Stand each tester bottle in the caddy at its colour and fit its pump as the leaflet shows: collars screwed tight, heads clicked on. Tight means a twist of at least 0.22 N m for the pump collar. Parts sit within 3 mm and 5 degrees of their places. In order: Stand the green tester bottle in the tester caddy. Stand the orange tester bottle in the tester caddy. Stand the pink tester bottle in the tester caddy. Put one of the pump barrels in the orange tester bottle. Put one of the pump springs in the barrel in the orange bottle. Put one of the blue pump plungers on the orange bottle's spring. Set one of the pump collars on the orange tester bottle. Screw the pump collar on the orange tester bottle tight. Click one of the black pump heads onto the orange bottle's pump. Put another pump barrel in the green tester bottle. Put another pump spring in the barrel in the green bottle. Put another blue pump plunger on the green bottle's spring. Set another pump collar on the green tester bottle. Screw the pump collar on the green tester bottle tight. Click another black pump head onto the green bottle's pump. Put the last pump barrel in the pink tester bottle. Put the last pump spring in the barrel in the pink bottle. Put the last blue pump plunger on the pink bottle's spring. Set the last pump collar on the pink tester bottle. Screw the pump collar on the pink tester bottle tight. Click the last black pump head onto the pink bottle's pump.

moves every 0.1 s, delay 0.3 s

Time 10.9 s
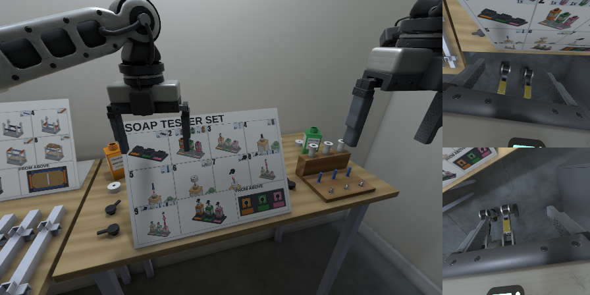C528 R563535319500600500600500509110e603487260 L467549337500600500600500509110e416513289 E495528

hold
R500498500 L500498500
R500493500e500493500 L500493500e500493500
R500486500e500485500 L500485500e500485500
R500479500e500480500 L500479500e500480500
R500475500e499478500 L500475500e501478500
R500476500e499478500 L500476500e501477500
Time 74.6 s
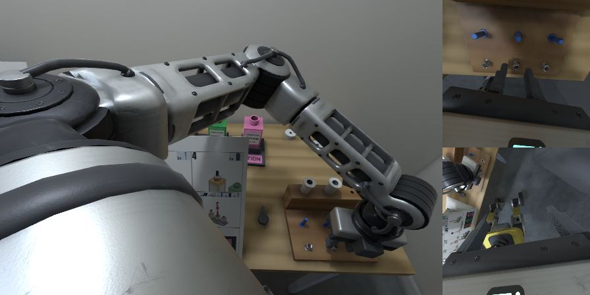C548 R572535234500600500562500422110e603500172 L565623283500600500598500481032e515545329 E552549

L500505500
L500505500
L500505500
L500503500
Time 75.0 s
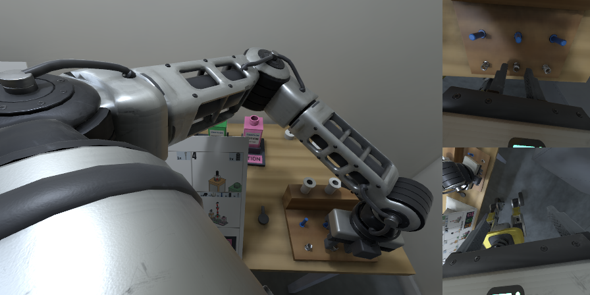C548 R572535234500600500562500422110e603500172 L566625283500600500598500481032e515546329 E552549

L500502500
hold
L500500500501500499468
hold
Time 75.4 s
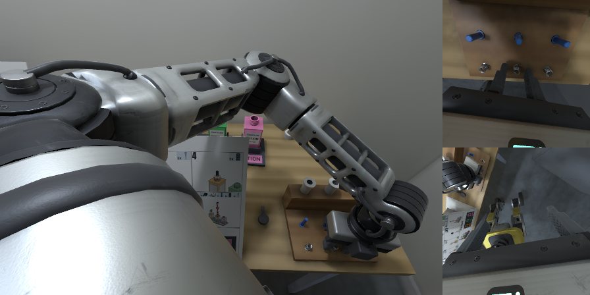C548 R572535234500600500562500422110e603500172 L565627283500600500598500481032e515547328 E552549

L500500500500500500500
L500500500
hold
hold
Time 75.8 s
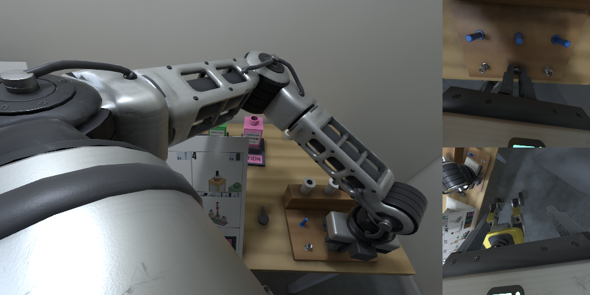C548 R572535234500600500562500422110e603500172 L565627283500600501598500481011e515547329 E552549

L500489500
L498476502
L491466509
L483460516
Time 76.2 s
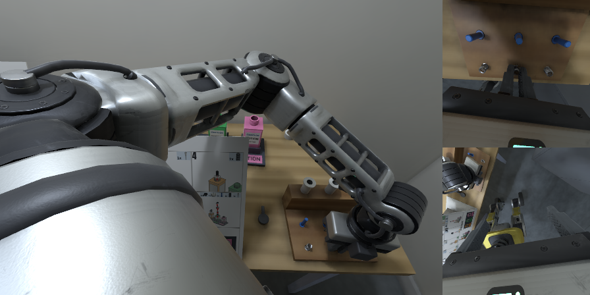C548 R572535234500600500562500422110e603500172 L565625283500600500598500481011e515546329 E552549

L478457519
L475459521
Re501500500 L474461524e468473520
L473462526
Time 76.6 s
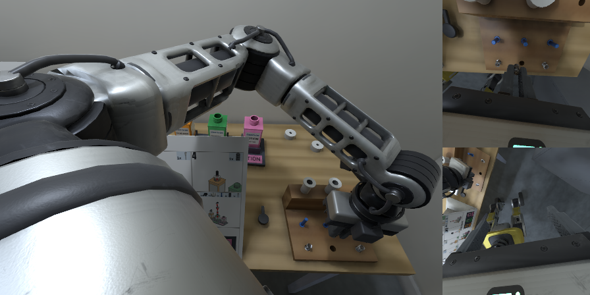C548 R572535234500600500562500422110e603500172 L559608289501600500598499481011e507536337 E552549

L471465527
L468470529
L466475531
L464479533
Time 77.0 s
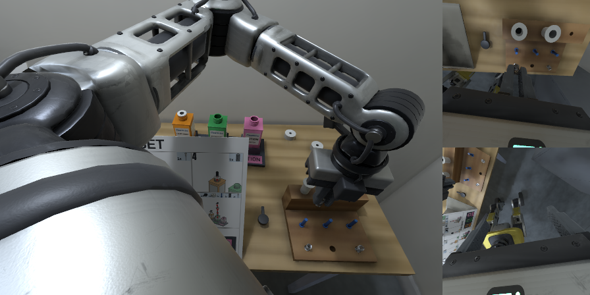C548 R572535234500600500562500422110e603500172 L547592300501600500598499481011e491526345 E552549

L463483534
L462487534
L461491534
L461494535
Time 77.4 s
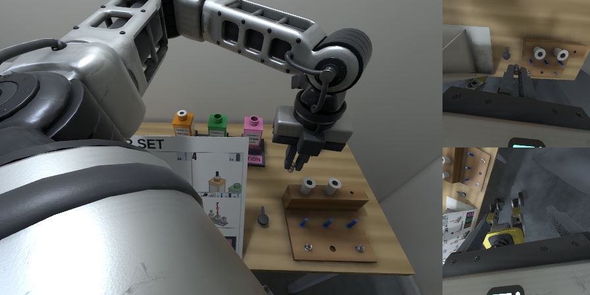C548 R572535234500600500562500422110e603500172 L531582314501600500598499481011e468523349 E552549

L461497536
L461499536
L461502536
L460503536
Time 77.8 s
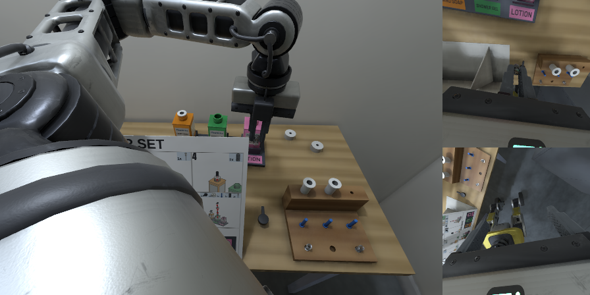C548 R572535234500600500562500422110e603500172 L514579330501600500598499481011e443525345 E552549

L460504536
L461505536
L461505535
L461506535500499501500e479505482
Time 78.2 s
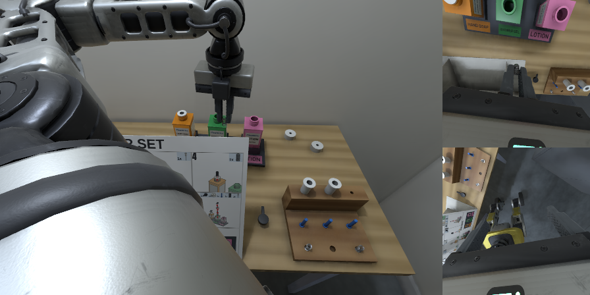C548 R572535234500600500562500422110e603500172 L496580346501600500598499481011e424528336 E552549

Re500500500 L462508534e484507485
L465510532
L471512527
L477515520
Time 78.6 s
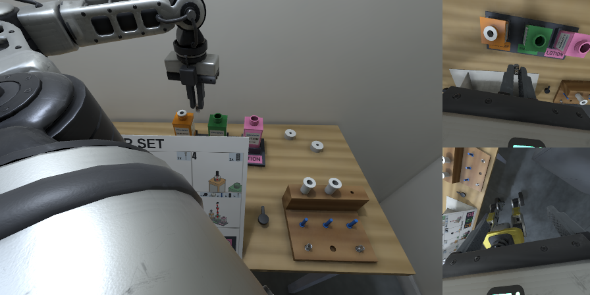C548 R572535234500600500562500422110e603500172 L479582361500600499598500482011e415530328 E552549

L488515511
L496513504
L500507501
L500502500
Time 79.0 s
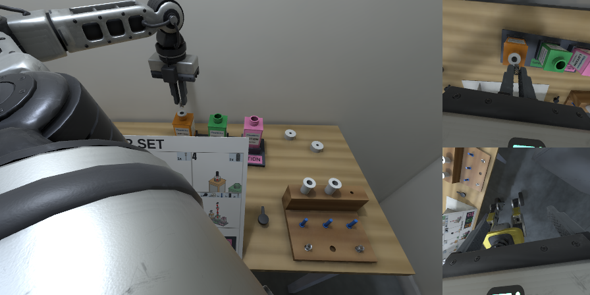C548 R572535234500600500562500422110e603500172 L469589370500600500598500482011e412531326 E552549

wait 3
L500501500
L500503500
L500504501
L500504501
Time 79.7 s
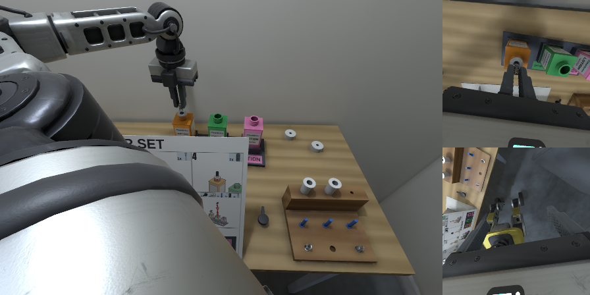C548 R572535234500600500562500422110e603500172 L469591370500600500598500482011e412531326 E552549

L500504500
L500504500
L500504500
L500503500
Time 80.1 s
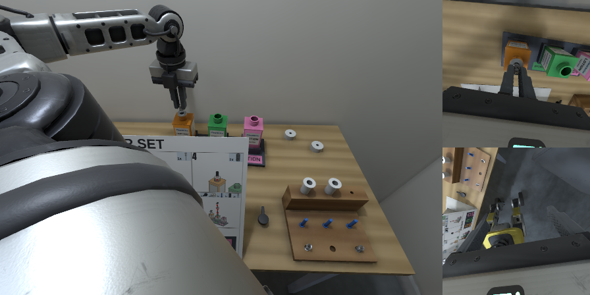C548 R572535234500600500562500422110e603500172 L469592370500600500598500482011e412531326 E552549

L500503500
L500504500
L500505500
L500505500
